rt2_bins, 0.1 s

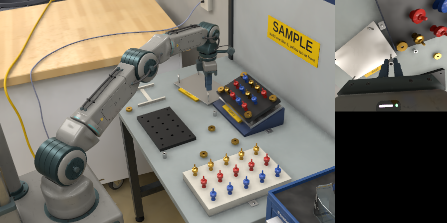R 721 239 882, -1 0 -100, -39 -92 0, 13. Base. Camera -124 -1031 1782, 38 74 -55, 86 -50 -7

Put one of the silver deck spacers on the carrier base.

0 128 128 122 128 128 128 255 128 128 128
